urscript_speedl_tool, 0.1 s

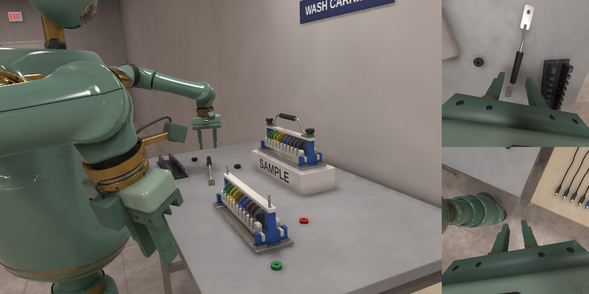R -101 231 399, 17 95 25, 83 0 -56, 26. L -76 319 1314, -1 100 1, -100 -1 -7, 45. Base. Camera 434, -2 24 97, 100 8 0

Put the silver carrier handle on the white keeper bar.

speedl(in_tool([0.000, 0.000, 0.000, 0.00, 0.00, 0.00]), a=5) # right
rq_move(195) # right
speedl(in_tool([0.016, 0.002, 0.101, 0.01, 0.06, 0.00]), a=5) # left
rq_move(151) # left
set_base([0.000, 0.000, 0.00])
